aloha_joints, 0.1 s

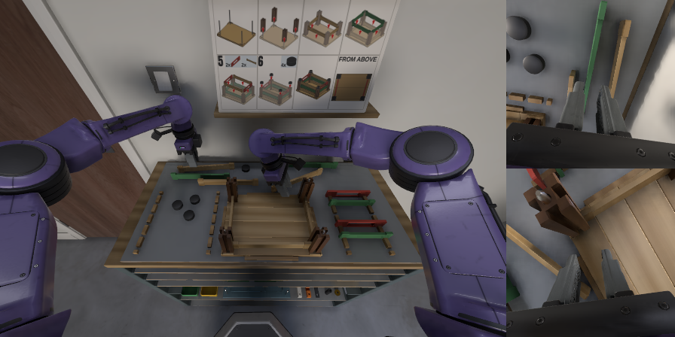R joints 112 13 57 81 -35 -111 26, 517 -122 80, -10 -41 -91, -94 35 -6, 31. L joints 111 27 57 65 -34 -94 -34, 629 215 111, 0 0 -100, 100 -2 0, 20. Torso joints 756. Base. Camera 130 -1 592, 69 -1 -72, -1 -100 0
[1.942, 0.467, 0.988, 1.126, -0.596, -1.633, -0.591, 0.22, 1.951, 0.222, 0.994, 1.418, -0.604, -1.943, 0.449, 0.33, 0.756, 0.000, 0.000, 0.000]

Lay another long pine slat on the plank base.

[1.942, 0.468, 0.988, 1.126, -0.596, -1.632, -0.591, 0.22, 1.919, 0.194, 1.008, 1.367, -0.662, -1.966, 0.334, 0.32, 0.756, 0.000, 0.000, 0.000]
